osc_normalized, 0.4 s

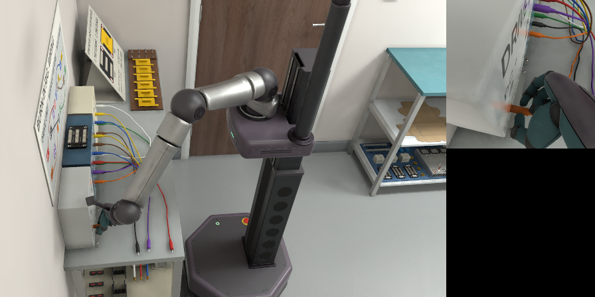R 615 274 51, 47 10 -88, -11 -98 -17, 3, tips 17 33 107, 18 60 107, 7 42 70, -10 40 62, -21 40 56. Base. Camera 494 1208 1295, -20 -71 -68, -98 17 11

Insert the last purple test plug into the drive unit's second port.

[-0.056, -0.003, 0.001, 0.000, 0.000, 0.000, 0.77, 0.003, -0.007, -0.012, 0.004, 0.005, -0.001, 0.000, 0.007, 0.008, 0.001, -0.001, 0.017, 0.000, 0.000, 0.007, 0.000, 0.000, 0.000]
